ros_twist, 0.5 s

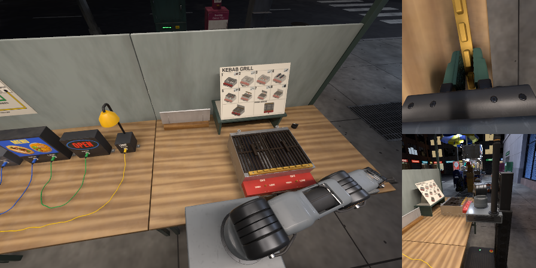R 181 -704 21, 1 -50 -87, -100 -1 0, 16. Base. Head -8 50. Camera 16 155 802, 64 -9 -77, -14 -99 0

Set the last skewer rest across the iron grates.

twist: {linear: {x: 0.002, y: 0.004, z: 0.050}, angular: {x: 0.00, y: 0.00, z: 0.00}}
gripper: {position: 0.000}
cmd_vel: {linear: {x: 0.000, y: 0.000}, angular: {z: 0.000}}
head: {pan: 0.00, tilt: 0.00}
